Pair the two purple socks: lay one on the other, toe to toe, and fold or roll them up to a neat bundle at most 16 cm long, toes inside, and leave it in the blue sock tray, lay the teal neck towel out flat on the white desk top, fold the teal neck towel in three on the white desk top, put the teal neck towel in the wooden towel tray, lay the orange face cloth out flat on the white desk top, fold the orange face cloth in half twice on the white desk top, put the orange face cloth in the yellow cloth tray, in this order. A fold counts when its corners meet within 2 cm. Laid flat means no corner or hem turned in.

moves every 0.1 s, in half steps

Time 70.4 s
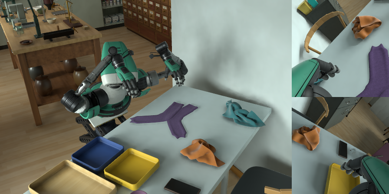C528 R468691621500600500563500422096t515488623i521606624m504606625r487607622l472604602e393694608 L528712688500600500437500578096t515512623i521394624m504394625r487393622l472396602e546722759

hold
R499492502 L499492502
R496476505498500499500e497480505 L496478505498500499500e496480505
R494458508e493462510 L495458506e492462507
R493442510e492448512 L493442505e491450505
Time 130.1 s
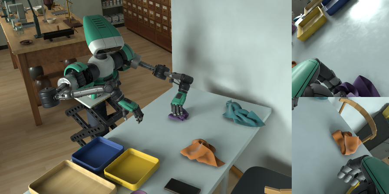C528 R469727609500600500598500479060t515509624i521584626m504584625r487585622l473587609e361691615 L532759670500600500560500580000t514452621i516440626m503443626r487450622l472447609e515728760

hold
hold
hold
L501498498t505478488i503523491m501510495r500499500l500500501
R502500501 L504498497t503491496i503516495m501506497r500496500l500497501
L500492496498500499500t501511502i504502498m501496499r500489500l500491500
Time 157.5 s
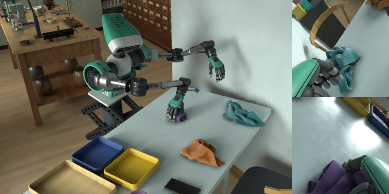C528 R535766674500600499437500422096t515489623i521605624m504605625r488606622l472602604e478703656 L600724719501600499461501592060t515491624i521416625m504416625r487416622l473413610e546713801

Rt500512503i500497501m500499500
Rt500514502i500496501m500498500
hold
hold
Rm500499500
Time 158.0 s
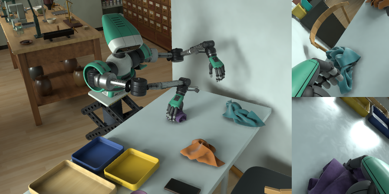C528 R535766674500600499437500422084t515503626i521600626m504604625r488601622l472600604e478703656 L600724719501600499461501592060t515491624i521416625m504416625r487416622l473413610e546713801

Rr500499500
Rt500500499i500499501m500498500l500499501
Rt500502499i500498501m500497500r500497500l500498501
Ri500497501
Rt500502500m500498500r500497500l500498501
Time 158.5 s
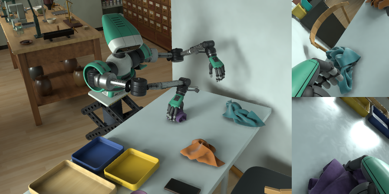C528 R535766674500600499437500422077t515507625i521598627m504600625r488597622l473596606e478703656 L600724719501600499461501592060t515491624i521416625m504416625r487416622l473413610e546713801

Rt500503500i500497500m500497500r500497500l500499501
Ri500497500m500497500r500497500
hold
Rt500503500m500498500r500498500l500499501
Ri500498500m500498500r500498500
Rm500498500l500498501
Rt500502499m500498500r500498500
Rt500502499
Rt500503499i500498499m500498500r499497500l500499500
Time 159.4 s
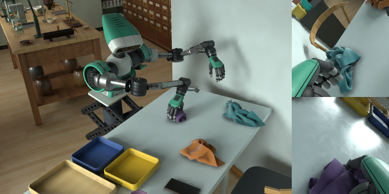C528 R535766674500600499437500422067t515512625i521593627m504595625r488593621l473594608e478703656 L600724719501600499461501592060t515491624i521416625m504416625r487416622l473413610e546713801

Rt500504500i500496500m500496500r499496500l500497501
Rt500504500m500496500r500495500l500496501
Rt500505500i500496500m500495500r500495500l500496501
Ri500496499
Rt500504499i500496499m500497500r500497500l500497500
Rt500505499i500496499m500496500r500496500l500496500
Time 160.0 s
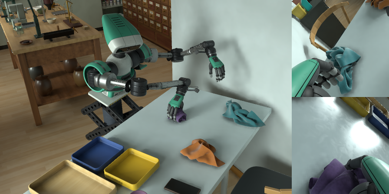C528 R535766674500600499437500422055t515517624i521586626m504589625r487586621l473588609e478703656 L600724719501600499461501592060t515491624i521416625m504416625r487416622l473413610e546713801

Rt500505499i500496500m500495500r500495500l500495500
Rt500505500i500496500m500495500r500495500l500496500
Rt500505500i500496500m500495500r500495500l500496500
Rt500505500i500496500m500496500r500496500l500497500
Rt500505499i500496499m500496499r500496500l500496500
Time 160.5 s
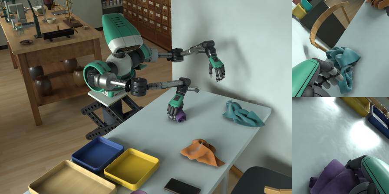C528 R535766674500600499437500422042t515524624i521580625m504582625r487579621l473581609e478703656 L600724719501600499461501592060t515491624i521416625m504416625r487416622l473413610e546713801

Rt500505499i500495500m500496500r500496500l500496500
R500498500t500505499m500496500r500496500l500496500
R498490499i500497500r500496500
R497482501t500504500i500497500m500497500l500497500
R498478499t500504500i500497500r500497500l500497500
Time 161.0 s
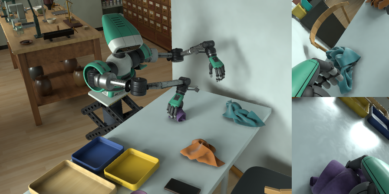C528 R535765674500600499438500422033t515529623i521576625m504577625r487574622l473576609e478702656 L600724719501600499461501592060t515491624i521416625m504416625r487416622l473413610e546713801

R498478499i500497500m500497500r500497500e499480497
R498480499t500503500i500497500m500497500r500497500l500497500
R498480499503500499500t500501500r500497500l500497500e499478497
R498480499r500497500l500497500
R498478499t500499500m500499500r500497500l500497500
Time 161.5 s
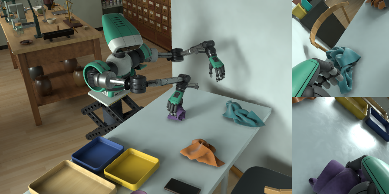C528 R534760674500600500437501422026t515531623i521572625m504573625r487570622l472572609e477697655 L600724719501600499461501592060t515491624i521416625m504416625r487416622l473413610e546713801

R496478498t500498501e500480500
R496480498
Rt500498501
Rr500499500
Rm500499500l500499500
hold
